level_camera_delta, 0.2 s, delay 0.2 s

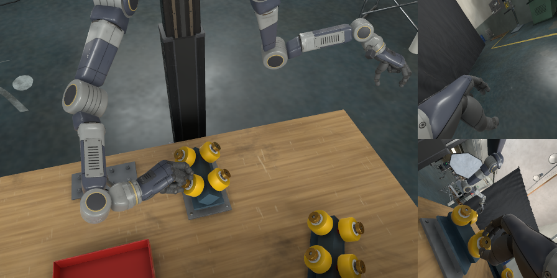R -69 745 484, 68 71 18, 49 -62 61, 25, tips 15 26 124, 24 66 126, 6 66 126, -10 40 66, -21 39 59. L 666 789 946, 20 97 -14, -94 23 26, 62, tips 15 -8 124, 24 -85 125, 6 -85 125, -10 -40 67, -21 -39 59. Base. Camera 870, 0 76 65, 100 0 0

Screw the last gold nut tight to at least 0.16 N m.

R500500499507507502483t500510498i499494499m500495498r500500499l500500500 L500500500500500500501t500500500i500501500m500500500r500500500l500500500 B500500500
